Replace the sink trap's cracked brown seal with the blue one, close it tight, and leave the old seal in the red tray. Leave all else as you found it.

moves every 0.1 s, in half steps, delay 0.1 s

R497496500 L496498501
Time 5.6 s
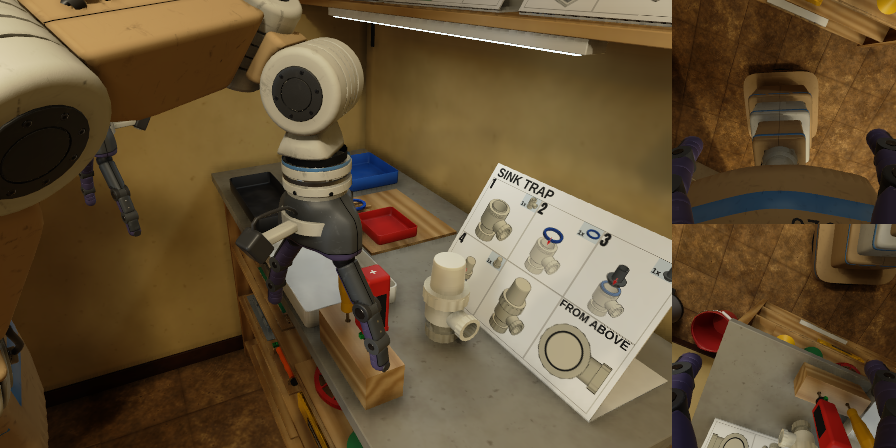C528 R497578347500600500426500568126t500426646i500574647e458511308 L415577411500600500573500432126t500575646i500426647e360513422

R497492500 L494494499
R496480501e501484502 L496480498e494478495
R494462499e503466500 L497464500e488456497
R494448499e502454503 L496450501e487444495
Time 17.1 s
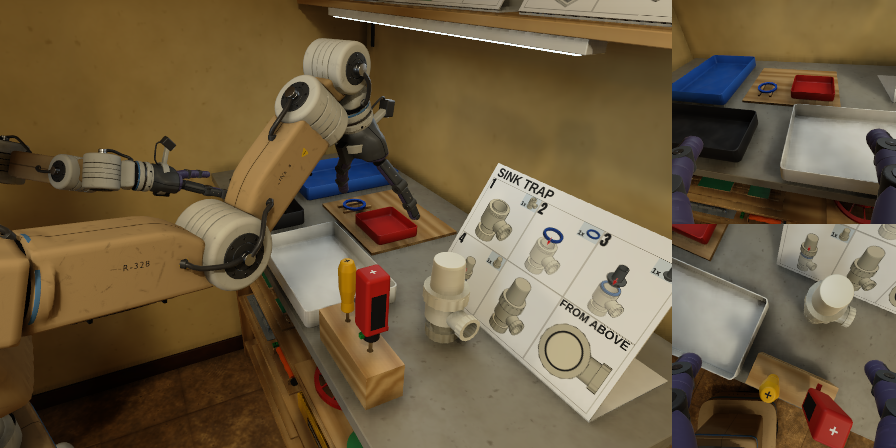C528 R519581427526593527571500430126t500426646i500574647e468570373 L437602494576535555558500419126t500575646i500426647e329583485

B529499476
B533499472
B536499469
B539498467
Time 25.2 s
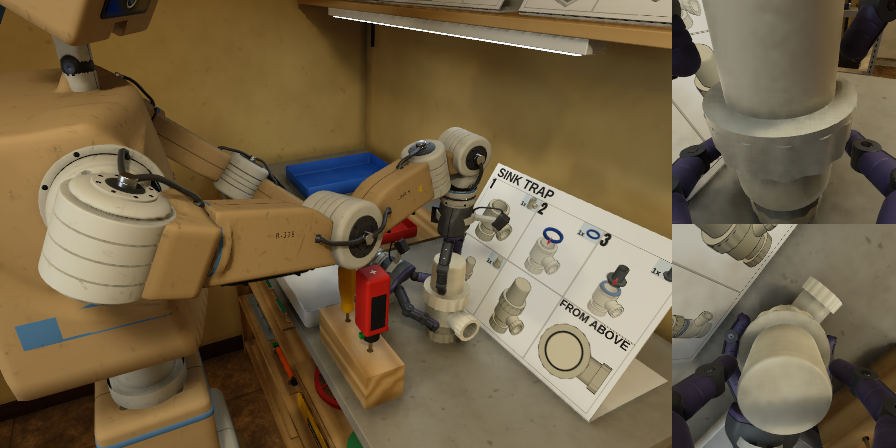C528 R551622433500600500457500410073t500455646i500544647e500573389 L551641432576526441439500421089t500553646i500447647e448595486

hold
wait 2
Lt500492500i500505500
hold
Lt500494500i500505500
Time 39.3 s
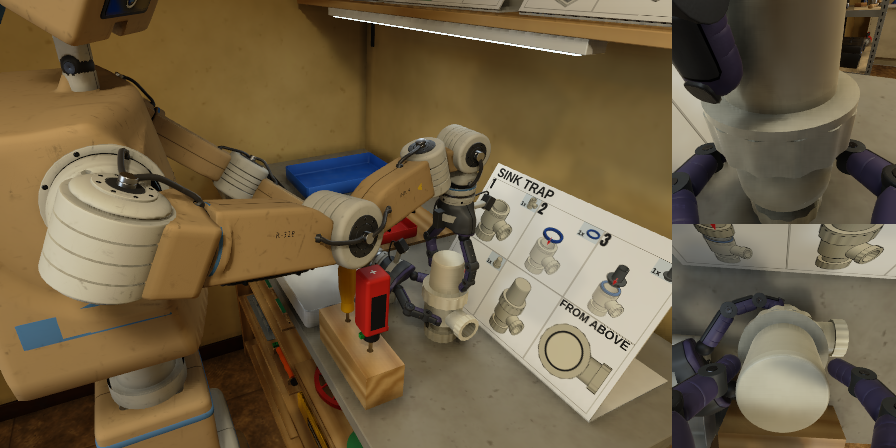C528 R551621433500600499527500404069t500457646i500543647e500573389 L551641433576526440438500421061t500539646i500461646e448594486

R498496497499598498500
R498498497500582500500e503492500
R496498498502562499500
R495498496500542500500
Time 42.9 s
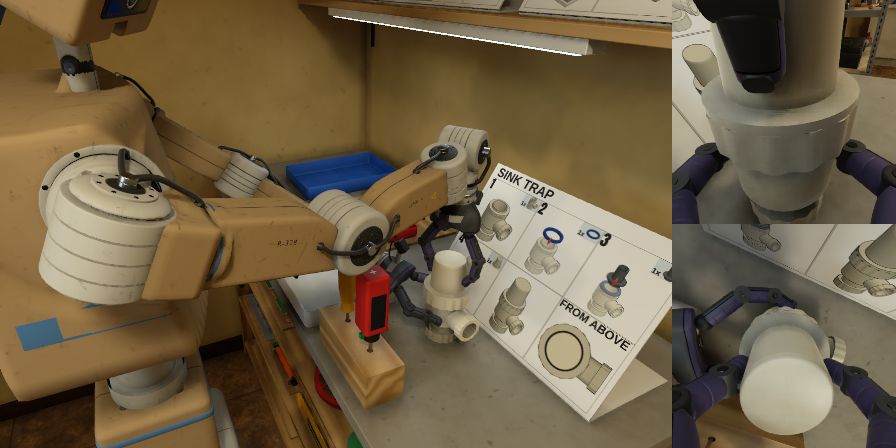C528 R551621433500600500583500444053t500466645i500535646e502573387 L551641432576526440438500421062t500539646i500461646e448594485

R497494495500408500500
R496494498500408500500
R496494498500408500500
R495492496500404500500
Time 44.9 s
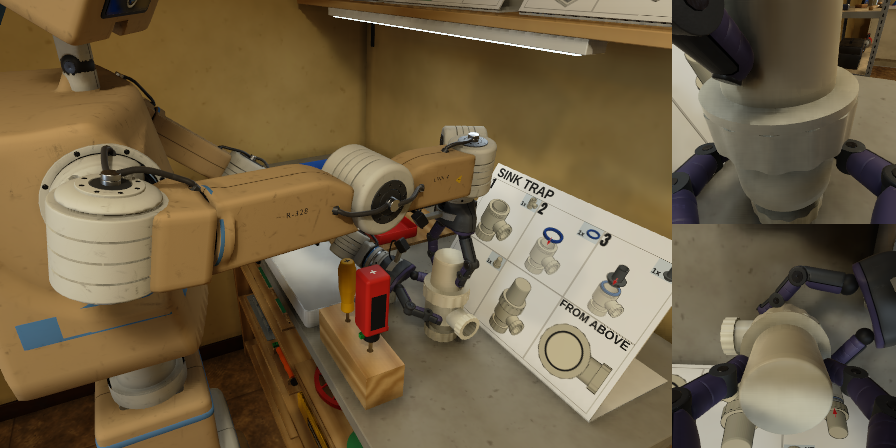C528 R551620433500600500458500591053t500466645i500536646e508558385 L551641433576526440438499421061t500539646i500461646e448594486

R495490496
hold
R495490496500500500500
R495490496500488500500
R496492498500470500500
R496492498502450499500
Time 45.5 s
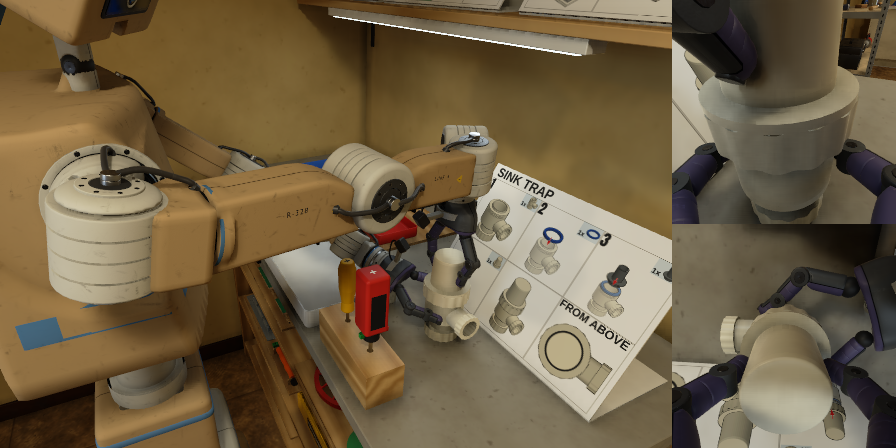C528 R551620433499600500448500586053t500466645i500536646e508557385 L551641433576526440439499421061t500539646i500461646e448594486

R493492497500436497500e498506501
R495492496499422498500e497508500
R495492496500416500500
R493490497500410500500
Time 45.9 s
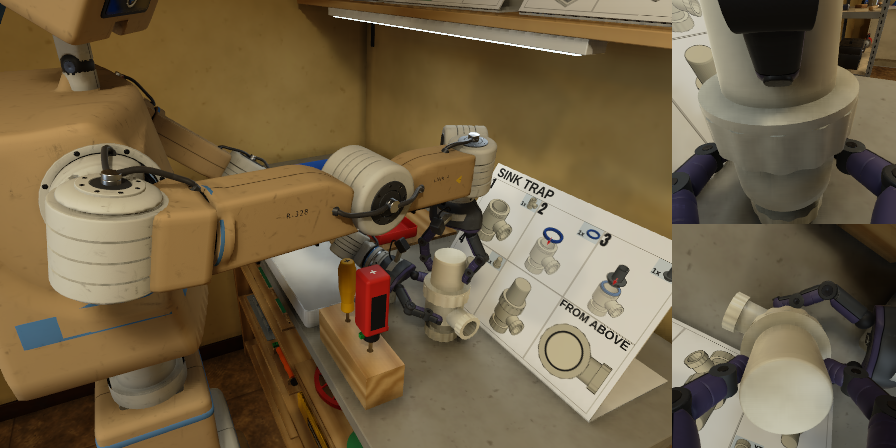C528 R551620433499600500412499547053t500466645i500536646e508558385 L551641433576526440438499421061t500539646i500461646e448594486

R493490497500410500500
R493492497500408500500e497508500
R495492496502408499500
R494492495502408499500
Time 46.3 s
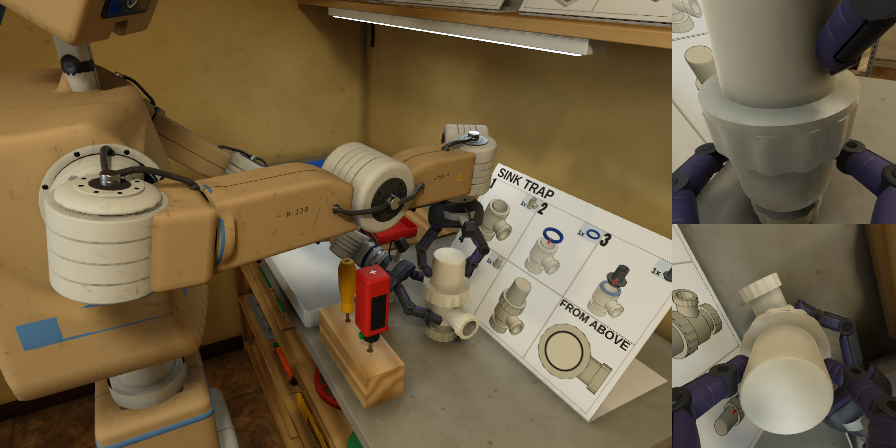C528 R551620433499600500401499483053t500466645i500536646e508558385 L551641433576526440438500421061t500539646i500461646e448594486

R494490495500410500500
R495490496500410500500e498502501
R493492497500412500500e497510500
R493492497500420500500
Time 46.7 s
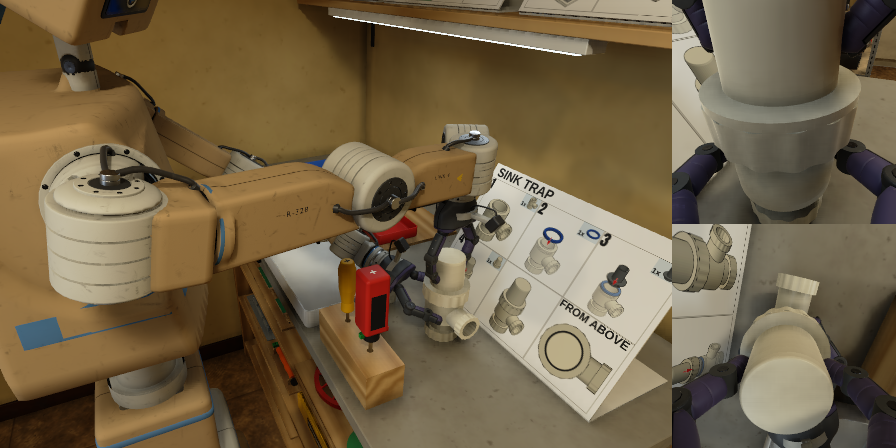C528 R551620433499600500432499426053t500466645i500536646e508558385 L551641433576526440438500421061t500539646i500461646e448594486

R492492496500436500500
R492490496502454499500
R494490495502470499500
R494492495500486500500
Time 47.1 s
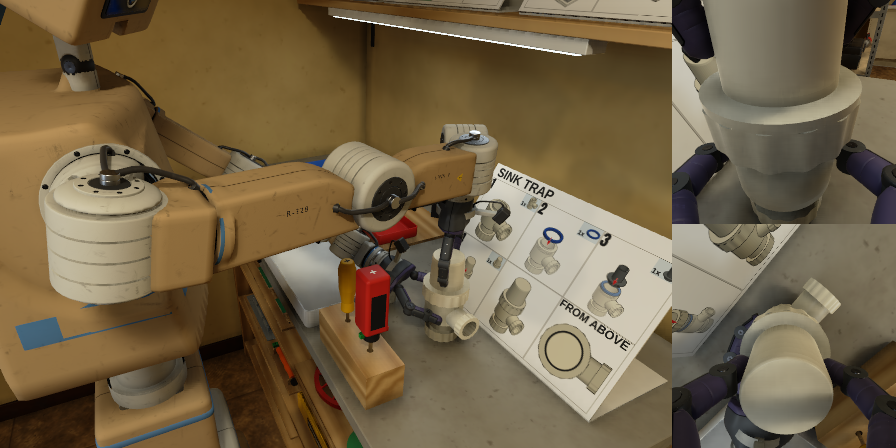C528 R551620433500600500463500407053t500466645i500536646e509557385 L551641432576526440438500421061t500539646i500461646e448594486

hold
hold
R493496497t500524493i500464489
R493500497t500508498i500487498
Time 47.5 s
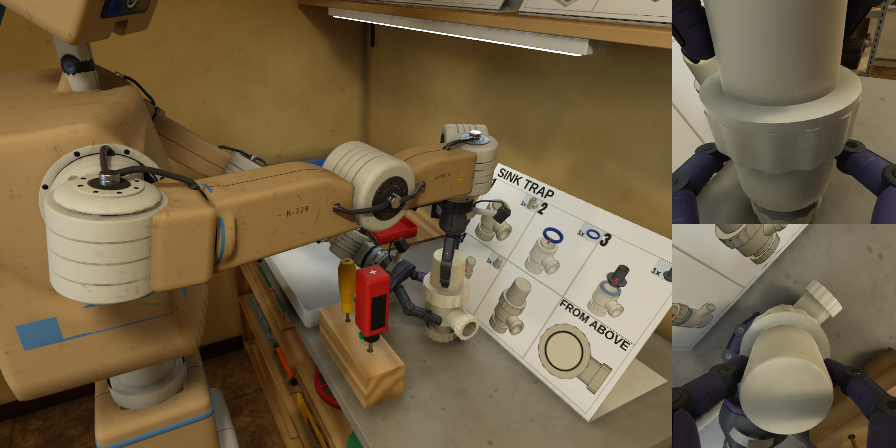C528 R551620433500600500465500406053t500466645i500536646e509557385 L551641433576526440438500421061t500539646i500461646e448594486

R494500495t500499500i500501500
R494498495t500497500i500503500
Rt500495500i500505500
Rt500492500i500506500
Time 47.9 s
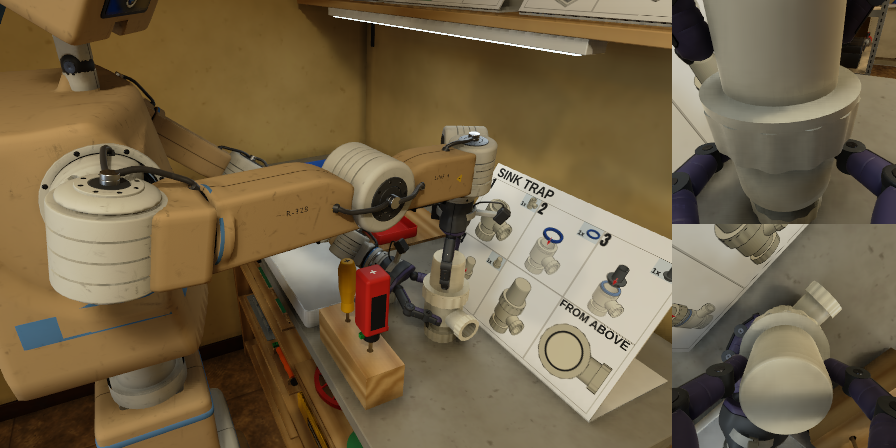C528 R551620433500600500465500406060t500463645i500539647e509557385 L551641433576526440438500421061t500539646i500461646e448594486

R494496495500514500500i500504500
R495496496500530500500t500497501
R493498497500554500500
R493498497499574498500
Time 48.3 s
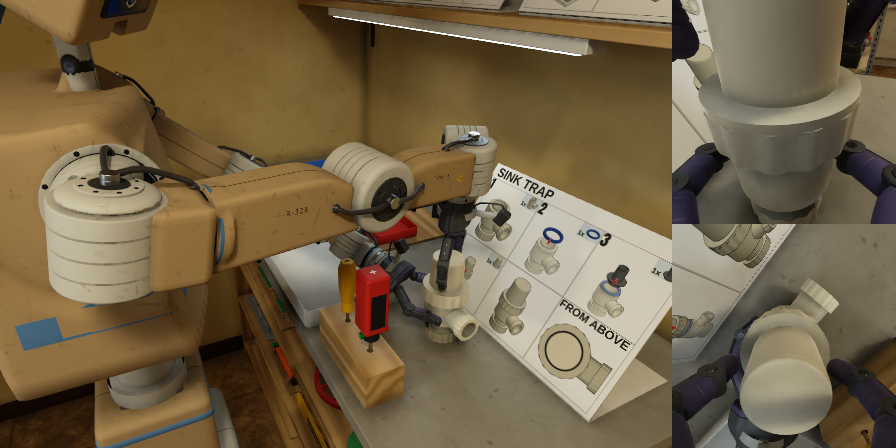C528 R551620433499600500445499416069t500457646i500543647e508557385 L551641433576526440438500421061t500539646i500461646e448594486

R492496496499592498500
R494496495500604500500e496524501
R494498495502610499500
R492498496500610500500
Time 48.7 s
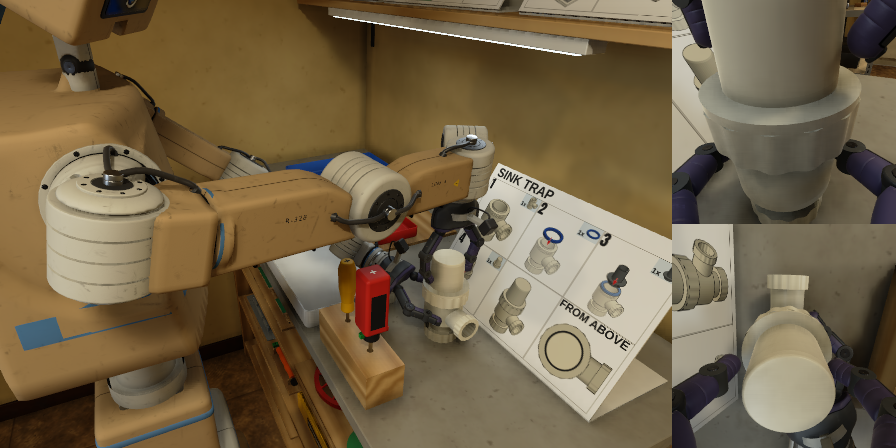C528 R551620433500600500403500474069t500457646i500543647e507563385 L551641433576526440438500421061t500539646i500461646e448594486

R492496496500608500500
R493496497499610498500
R495498496499612498500
R495498496500612500500
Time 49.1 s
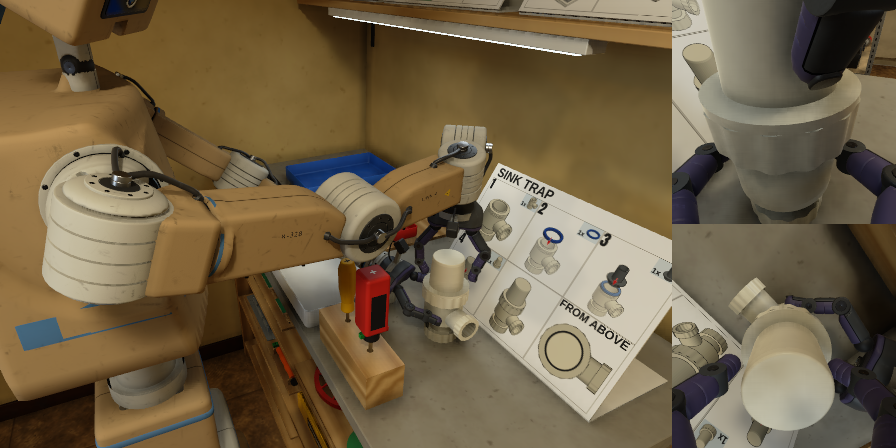C528 R551620433500600500414500551069t500457646i500543647e504569387 L551641433576526440438500421061t500539646i500461646e448594486

R495498496500610500500
R495496496499608498500
R495496496499608498500
R495496496499608498500
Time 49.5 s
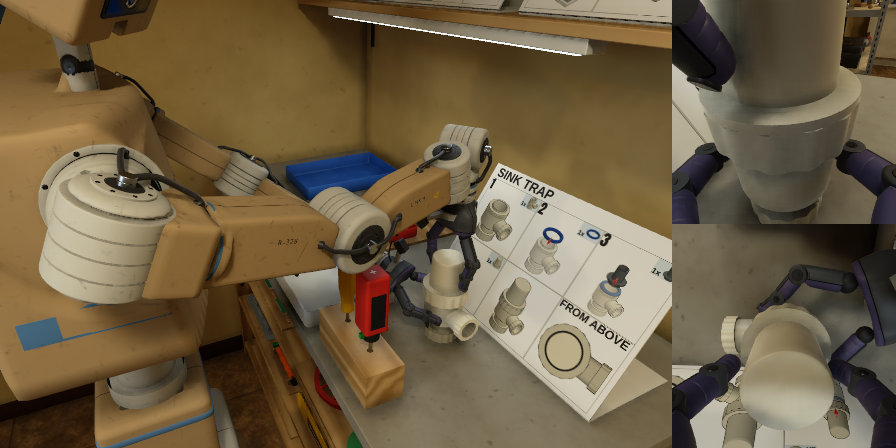C528 R551620433500600500477500597069t500457646i500543647e502574387 L551641433576526440438500421061t500539646i500461646e448594486

R496498498500610500500
R496498498502610499500
R496498498500608497500
R496496498499608498500
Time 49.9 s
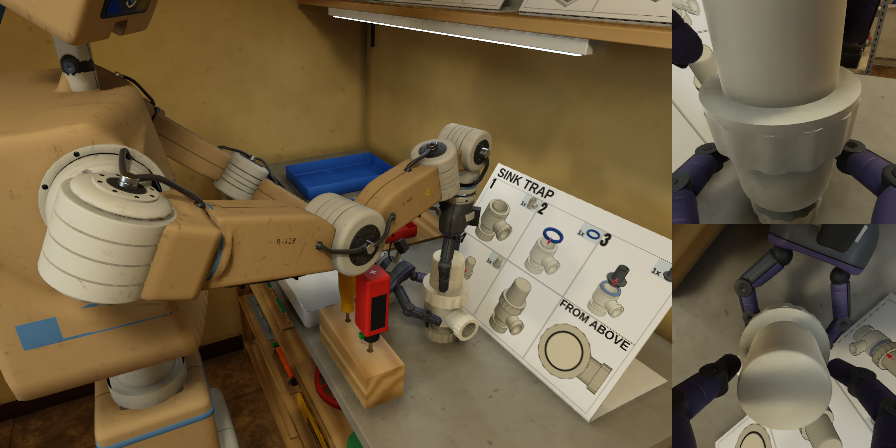C528 R551620433500600500554500584069t500457646i500543647e501575388 L551641433576526440438500421061t500539646i500461646e448594486

R496496498500608500500
R496496498500608500500
R497498495499608498500e502486506
R497496495499608498500e501494502
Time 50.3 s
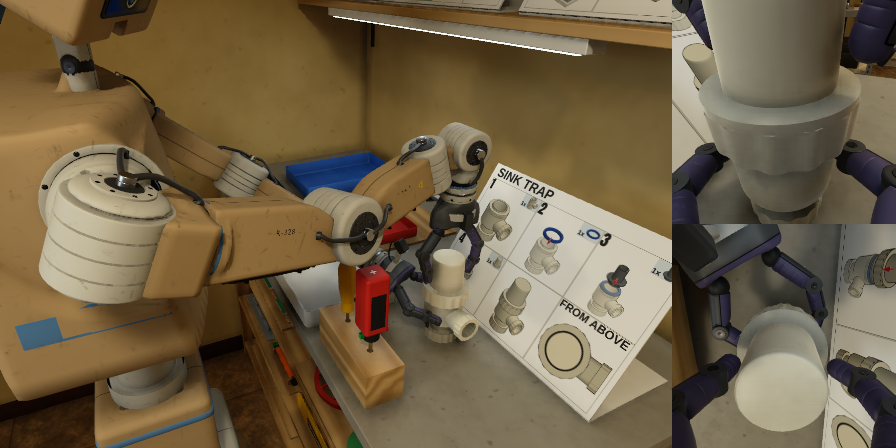C528 R551620433500600500598500519069t500457646i500543647e501572389 L551641433576526440438500421061t500539646i500461646e448594486

R495496496500608500500e502496499
R496496498500610500500e502494499
R496498498500612500500
R498498497502610499500e501494502
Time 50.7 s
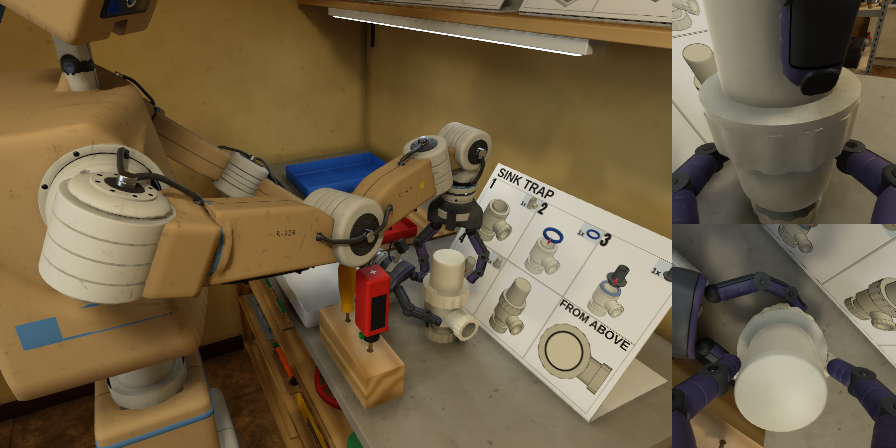C528 R551620433499600499583500444069t500457646i500543647e501572389 L551641433576526440438500421061t500539646i500461646e448594486

R496496498500612497500e501496502
R495496496499610498500e501494502
R495496496500610500500e501492502
R497496495500606500500e501490502
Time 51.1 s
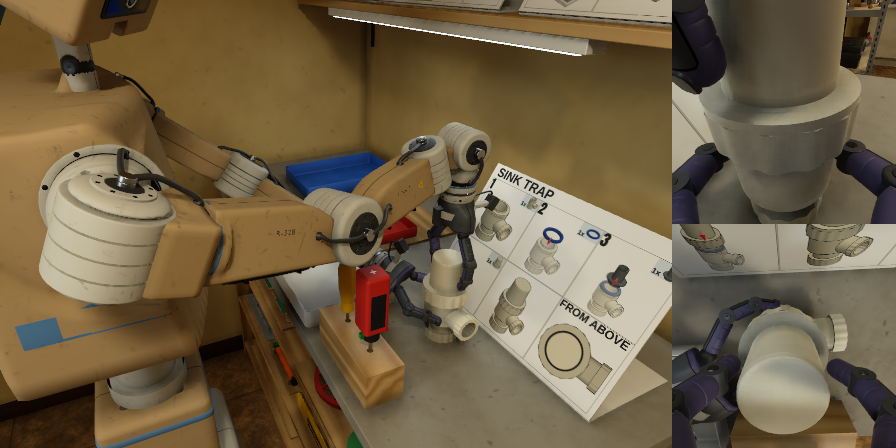C528 R551620433500600500516500401069t500457646i500543647e501573389 L551641433576526440438500421061t500539646i500461646e448594486

R497498495500596500500e501492502
R496498498500582500500
R496498498499560498500e501492502
R495496496499542498500
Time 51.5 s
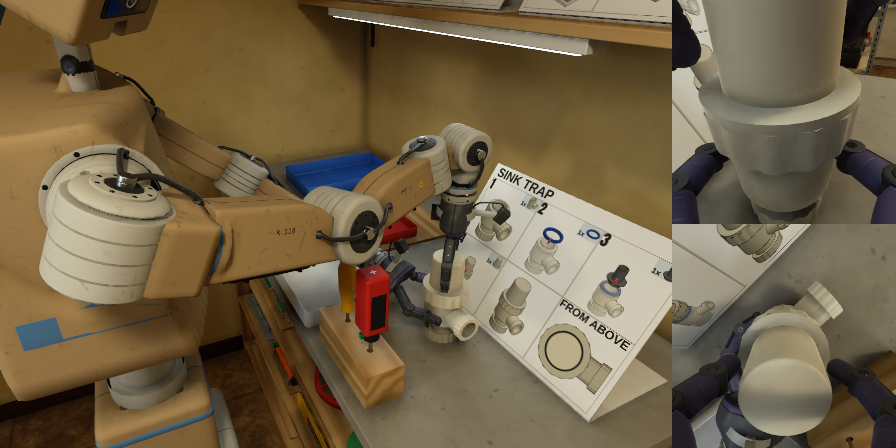C528 R551620433500600499458499409069t500457646i500543647e501572389 L551641433576526440438500421061t500539646i500461646e448594486

R495496496500520500500
hold
hold
hold
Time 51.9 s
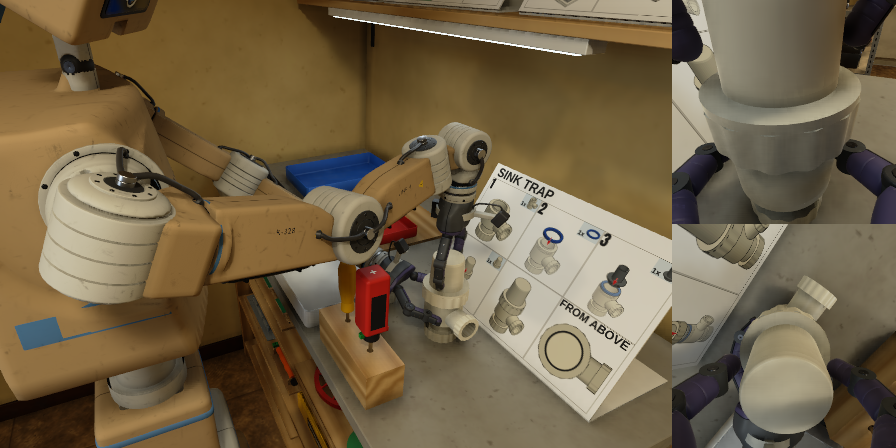C528 R551620433500600499450499414069t500457646i500543647e501572389 L551641433576526440438500421061t500539646i500461646e448594485

Rt500505500i500495500
hold
R497498495t500505500i500495500
Rt500505500i500495500
Rt500505500i500495500
Rt500505500i500500499
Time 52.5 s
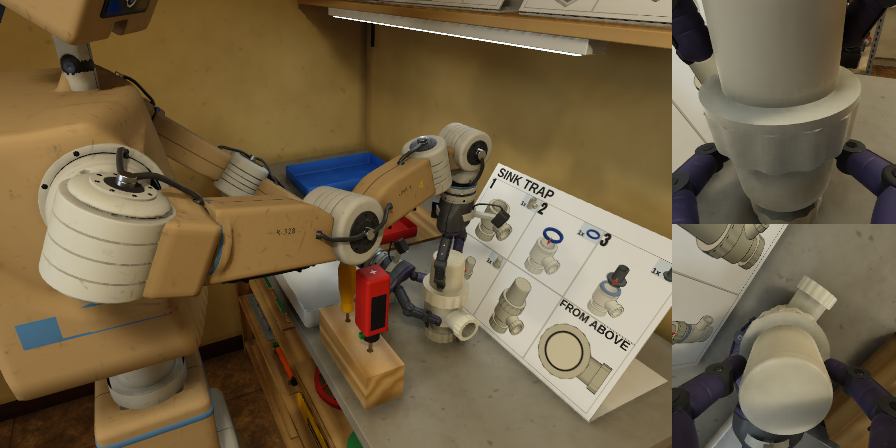C528 R551620433500600499450499413057t500465647i500538646e501572389 L551641433576526440438500421061t500539646i500461646e448594485

Rt500506499i500490499
Rt500518495i500472493
R495496496t500529490i500457485
Rt500531489i500455482
Rt500532488i500454481
Rt500531489
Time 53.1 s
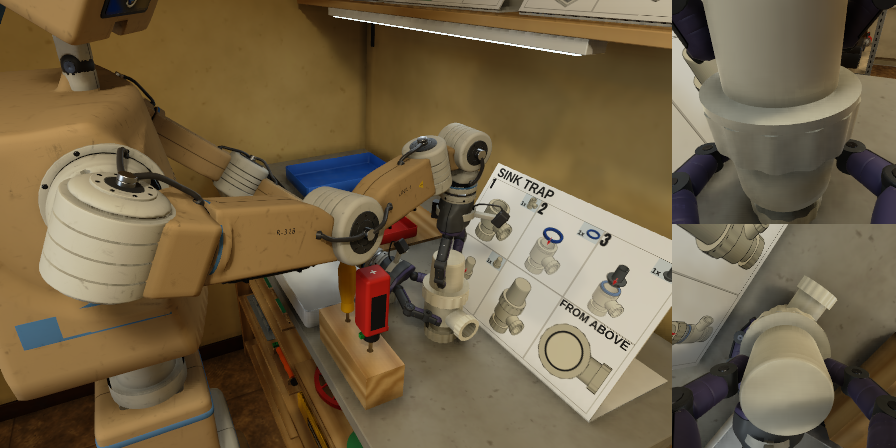C528 R551621433500600499450499414053t500467646i500536646e501572389 L551641433576526441438500421061t500539646i500461646e448594486

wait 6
R495496496502494499500
R497494495502480499500
R497494495500460500500
R496494498500442500500 Li500547484
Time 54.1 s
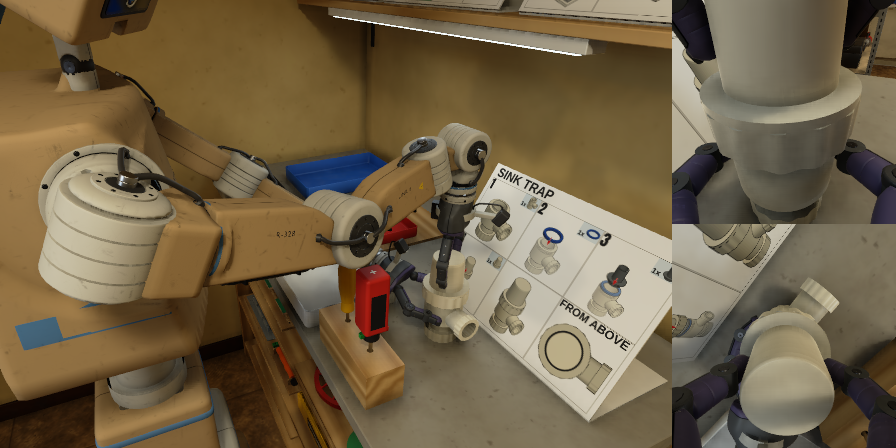C528 R551620433500600500463499407053t500467646i500536646e501573389 L551641433576526441438500421061t500539646i500461646e448594486

R496494498500428500500
R495494496500416500500
R495492496500410500500
R497494495500408500500
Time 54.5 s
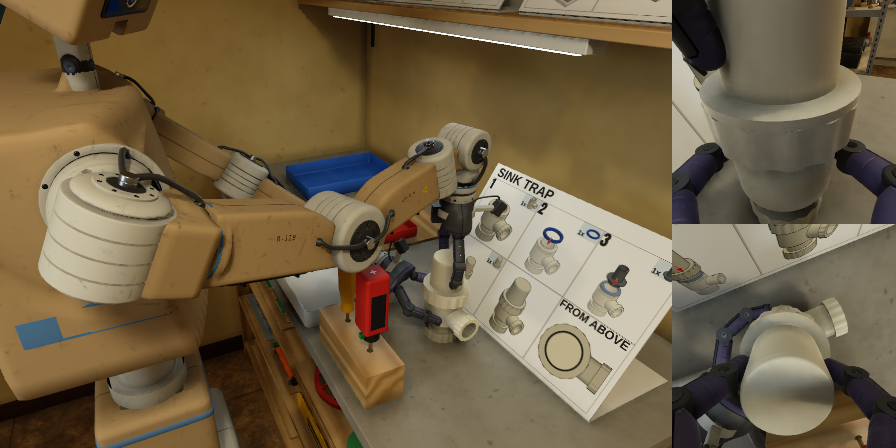C528 R551620433500600499521499402053t500467646i500536646e501574388 L551641432576526440438500421062t500539646i500461646e448594486

R497494495500408500500
R497494495501406502500
R495494496500406500500
R495494496500406500500
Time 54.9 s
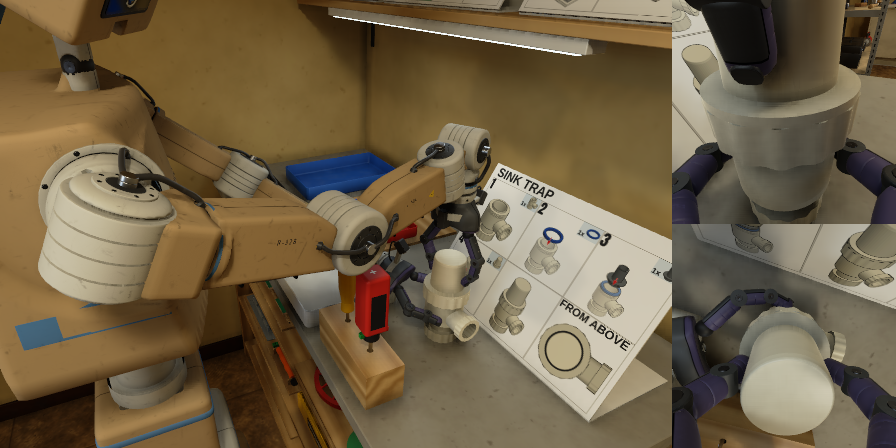C528 R551620433500600500578500438053t500467646i500536646e502574387 L551641432576526440438500421062t500539646i500461646e448594485

R495494496500408500500e518468497
R498494497500410500500
R498494497500408500500
R497494495500408500500
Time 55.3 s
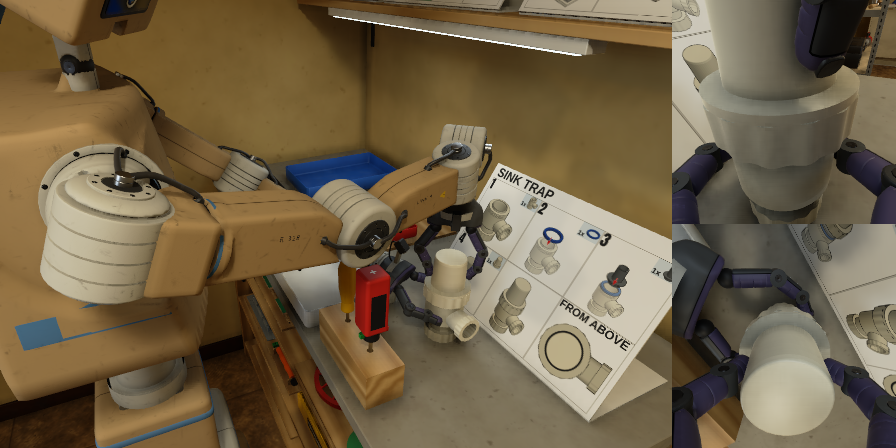C528 R551620433500600500600500501053t500467646i500536646e505569386 L551641433576526441438500421062t500539646i500461646e448594485

R495494496500408500500
R495494496500408500500
R496492498500408500500
R496492498500408500500
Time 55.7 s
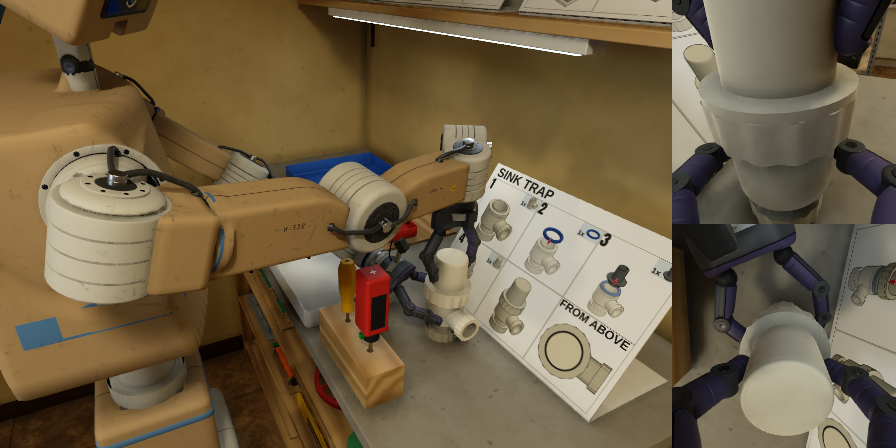C528 R551620433500600499578500563053t500467646i500536646e507562386 L551641433576526441438500421062t500539646i500461646e448594486

R495492496500406500500
R494492495500406500500
R495492496500410500500
R495492496501408502500
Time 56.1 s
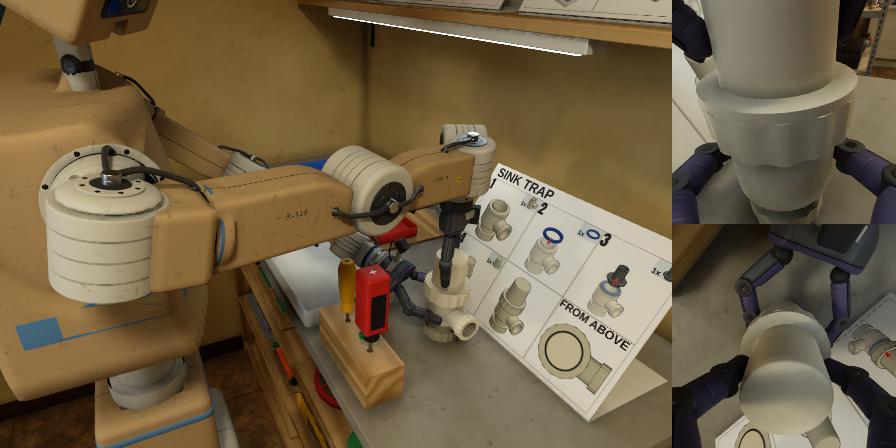C528 R551620433500600500521500598053t500467646i500536646e508557385 L551641433576526440438499421062t500539645i500460647e448594486

R495492496500414500500e500498500
R495492496500428500500e497512500
R492492496500446500500e498506501
R492492496500462500500
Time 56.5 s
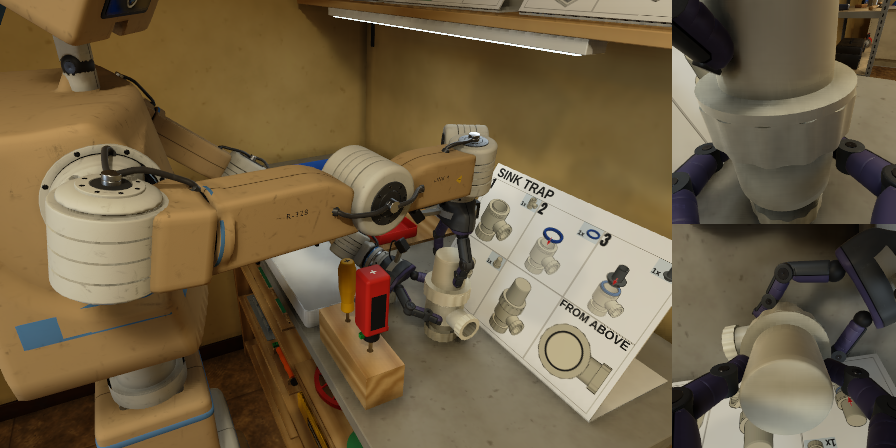C528 R551620433499600500468500595053t500467646i500536646e508558385 L551641433576526440438499421062t500539645i500460647e448594486

R493492497499478498500 Li500549482
R493490497499490498500
Li500548483
hold
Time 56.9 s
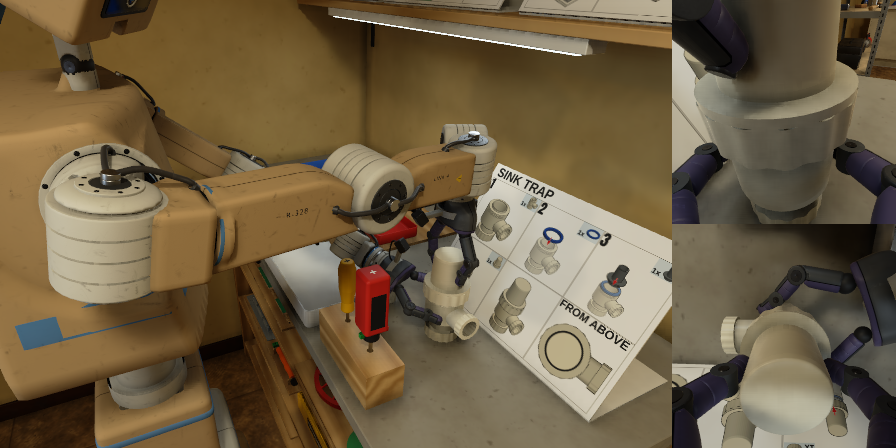C528 R551620433500600500458500591053t500467646i500536646e508557385 L551641433576526440438499421062t500539645i500460647e448594486

hold
R495490496500488500500
R495490496500470500500
R495490496500450500500
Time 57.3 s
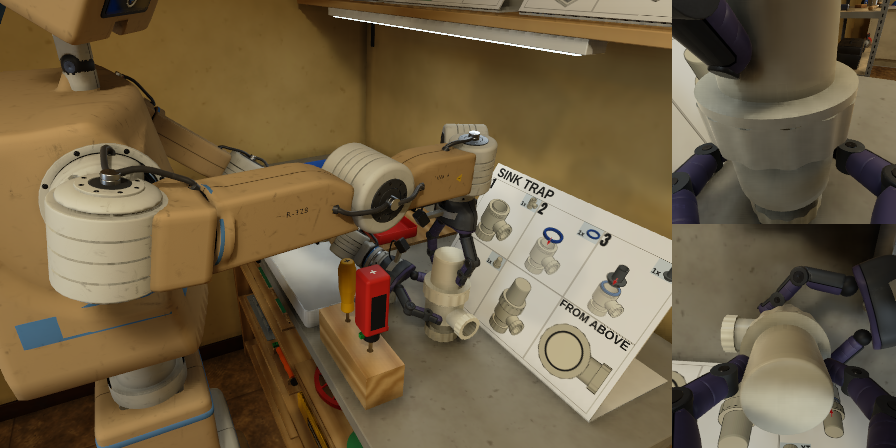C528 R551619433499600500449500586053t500467646i500536646e508557385 L551641433576526440438499421062t500539645i500460647e448594486

R495490496499436498500
R495490496500422497500e500504503
R493490497502414499500e500506503
R493492497500408500500e498502501
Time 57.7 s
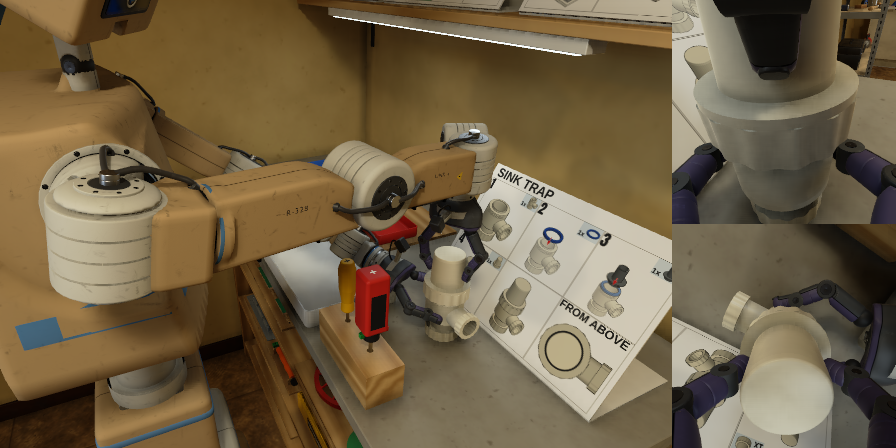C528 R551619433500600500412500548053t500467646i500536646e509557385 L551641433576526440438499421062t500539645i500460647e448594486

R495490496500408500500
R495492496500410500500
R495492496500410500500e498504501
R493492497502410499500e500504503
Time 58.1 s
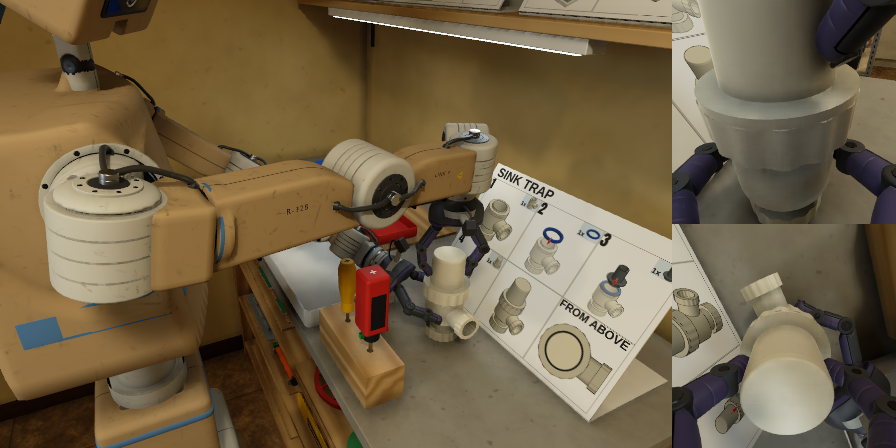C528 R551619433499600500401499484053t500467646i500536646e508556385 L551641433576526440438500421062t500539645i500460647e448594486

R493490497502408499500e500498500
R495490496499408498500
R495490496499410498500e498500501
R492490496500422500500e499508498
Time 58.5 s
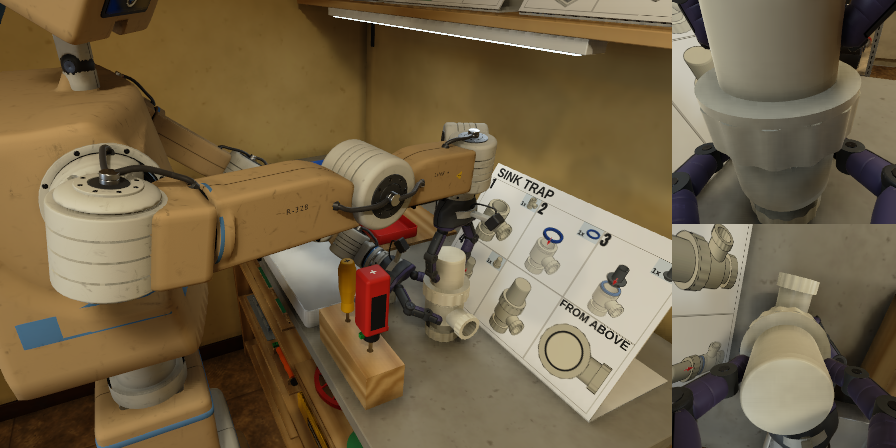C528 R551619433500600499433499426053t500467646i500536646e508556385 L551641433576526440438500421062t500539645i500460647e448594486

R492494496500436500500
R494500495500452500500
R494498495500470500500
R494496495500486500500
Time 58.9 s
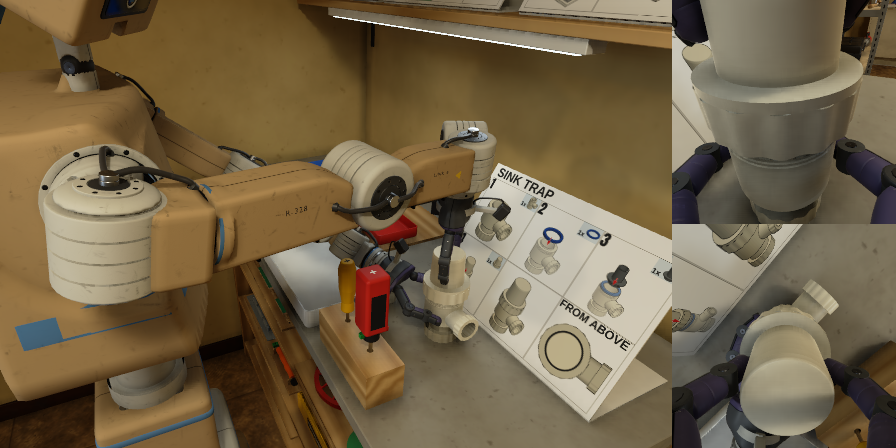C528 R551618433500600499463499407053t500467646i500536646e508556385 L551641433576526440438500421062t500539645i500460647e448594486

hold
hold
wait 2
R492498496
hold
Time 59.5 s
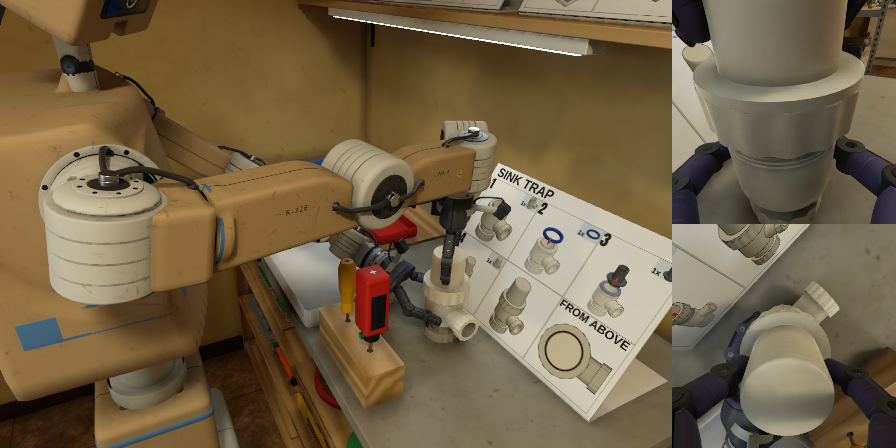C528 R551618433500600499465499406053t500467646i500536646e508556385 L551641433576526440438500421062t500539645i500460647e448594486

hold
hold
R492490496
R494484495502504499500
R494476495502506499500
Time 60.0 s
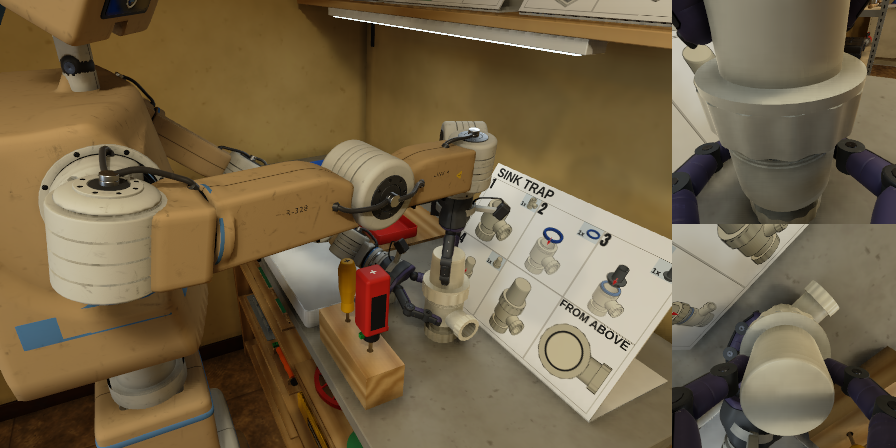C528 R551618433500600499465499406053t500467646i500536646e509556385 L551641433576526440438500421062t500539645i500460647e448594486

R495470496500506500500
R493468497501506502500
R493468497501508502500
R494468495500508500500
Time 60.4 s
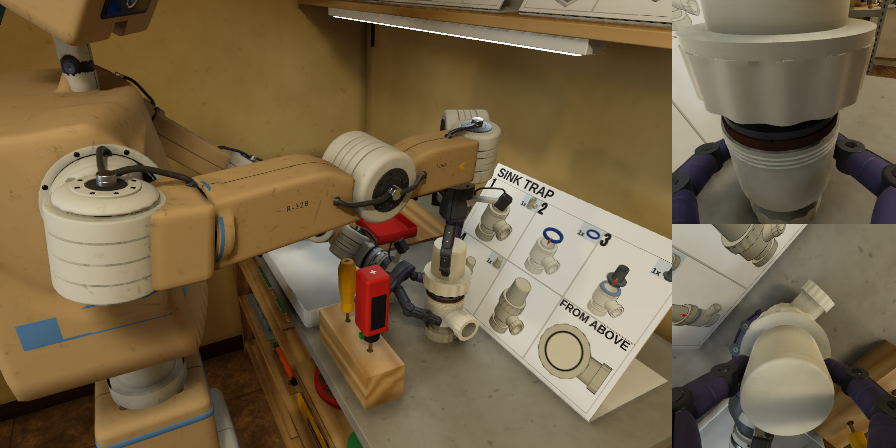C528 R551612433500600500460500408053t500467646i500536646e509552385 L551641433576526440438500421062t500539645i500460647e448594486

R494470495500506500500
R494470495500506500500
R494470495500508500500
R492470496500508500500
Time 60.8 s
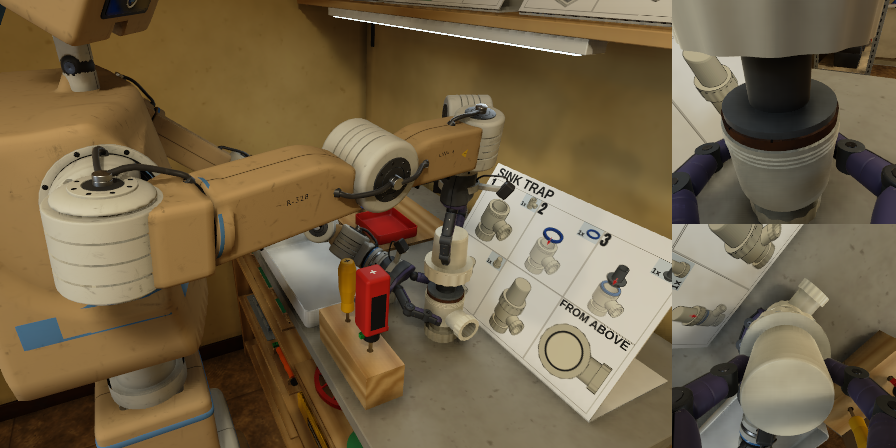C528 R551607433500600500456500410053t500467646i500536646e509548385 L551641433576526440438500421062t500539645i500460647e448594486

R492470496500508500500
R492474496500506500500
R494476495500506500500
R494482495
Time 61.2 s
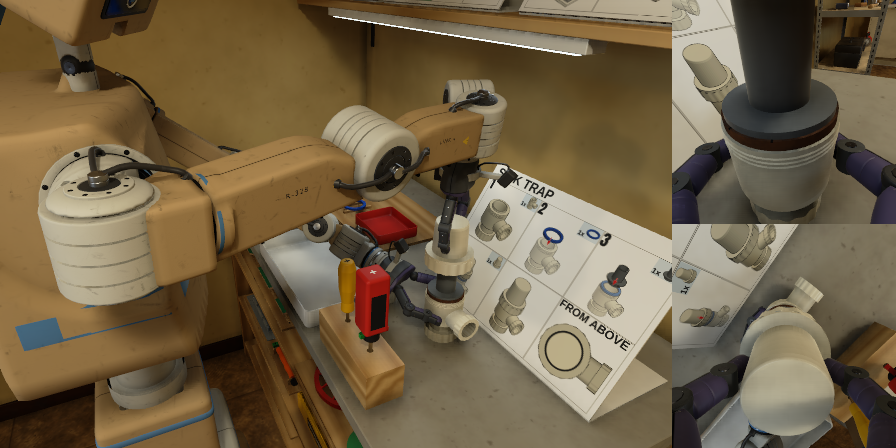C528 R551601433500600500451500413053t500467646i500536646e509545385 L551641433576526440438500421062t500539645i500460647e448594486

R495488496500504500500
R495492496500502500500
hold
hold
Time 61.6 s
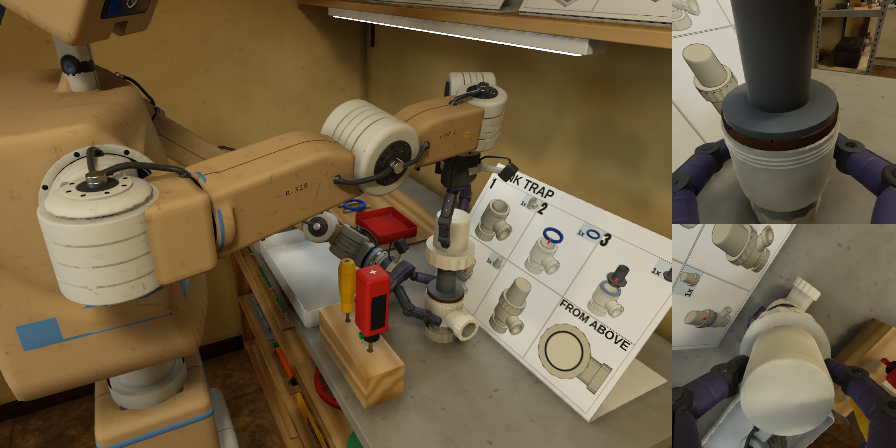C528 R551600433500600500449500414053t500467646i500536646e509544385 L551641433576526440438500421062t500539645i500460647e448594486

hold
R500496483500502500500
R507498468500506500500
R517500451500510500500
R525502438500514500500e518510467
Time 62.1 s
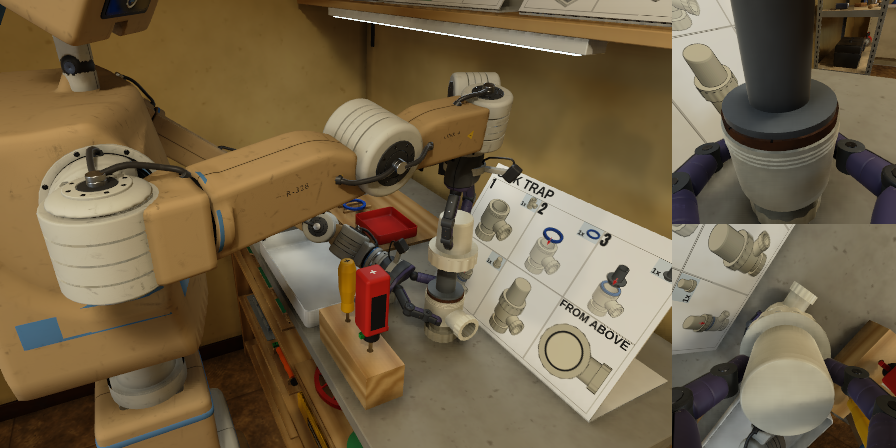C528 R553600429500600500447500415053t500467646i500536646e511544381 L551641433576526440438500421062t500539645i500460647e448594486

R525504435500514500500
R522508438500514500500
R519510440500514500500
R517512441500514500500
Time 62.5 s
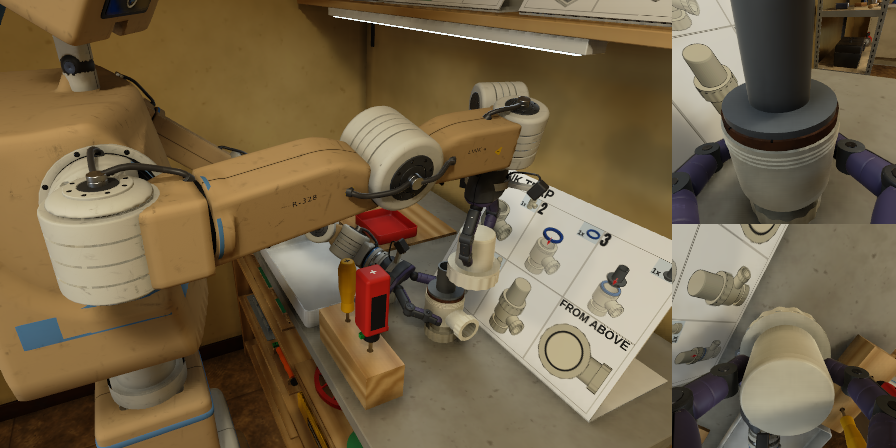C528 R559601417500600501438500421053t500467646i500536646e516545374 L551641433576526440438500421062t500539645i500460647e448594486

R516518440498514501500
R516524440497512500500
R513534439497512500500
R513538442500512500500
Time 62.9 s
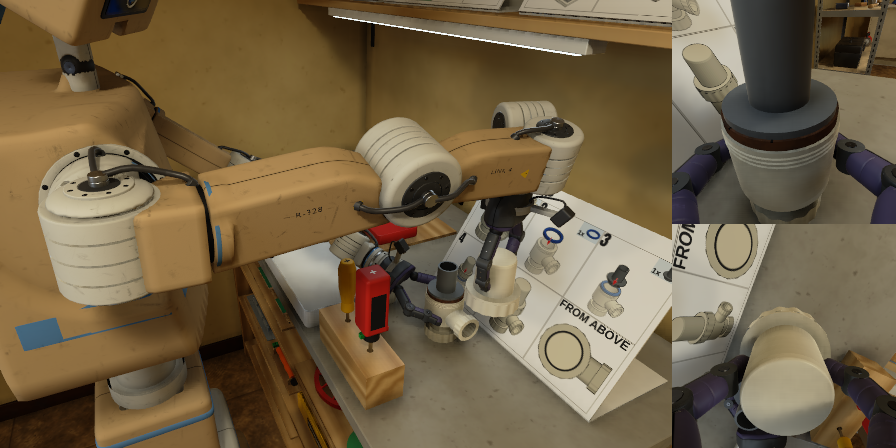C528 R564607405500600500431500428053t500467646i500536646e519548367 L551641433576526440438500421062t500539645i500460647e448594486

R508544445500512500500
R504548450500512500500 Li500548482
R499550464500510500500
R494550475499508498500
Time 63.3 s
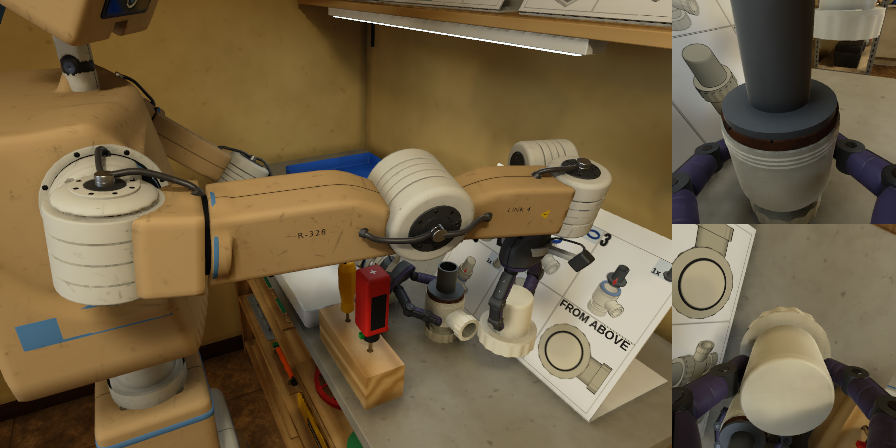C528 R567617394499600500425500434053t500467646i500536646e521556361 L551641432576526440438500421062t500539645i500460647e448594486

R493552483
R494554485500502500500
R492552489
R491548491
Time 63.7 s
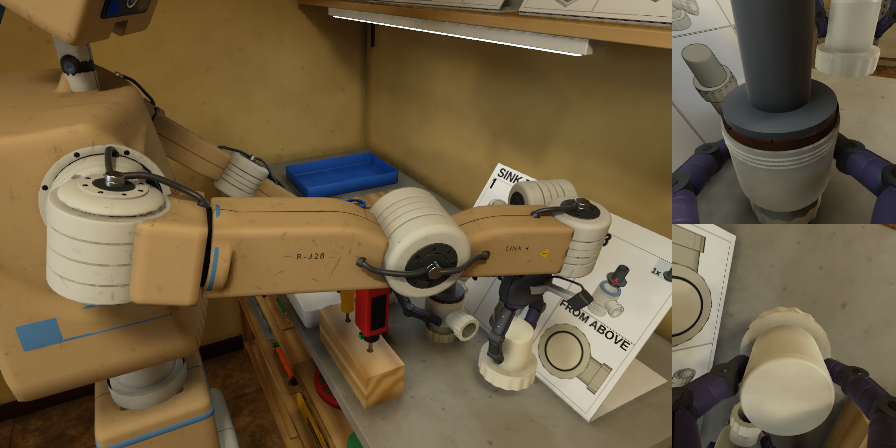C528 R567629390499600500423499436053t500467646i500536646e520566359 L551641432576526440438500421062t500539645i500460647e448594486

R492536496
R492526499e490534500
R491520501e490530500
R491520501e493522500
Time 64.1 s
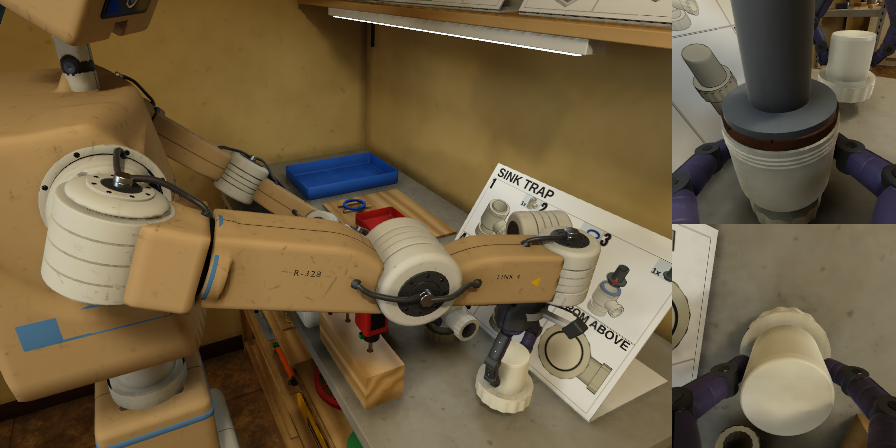C528 R567638389499600500423499436053t500467646i500536646e518573359 L551641432576526440438500421062t500539645i500460647e448594486

R494518499e496514498
R496516498e496512498
R494510499e496508498
R494504502e497506500
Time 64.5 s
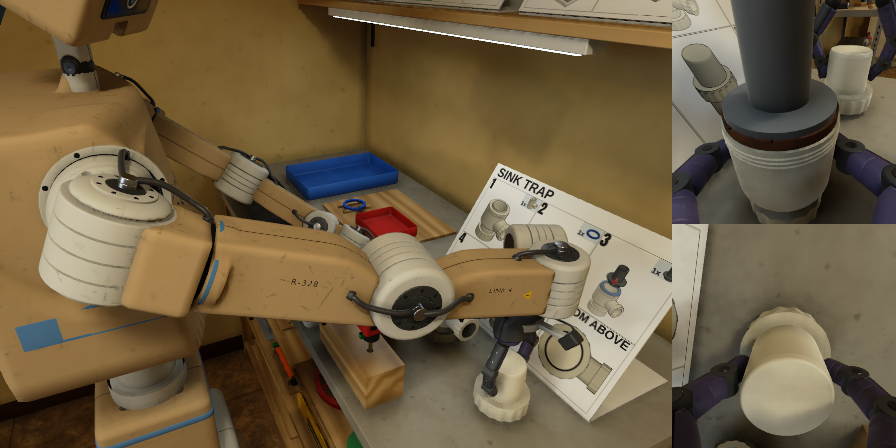C528 R567642389499600500423499436053t500467646i500536646e517575359 L551641432576526440438500421062t500539645i500460647e448594485

R494500502e500502500
hold
hold
hold
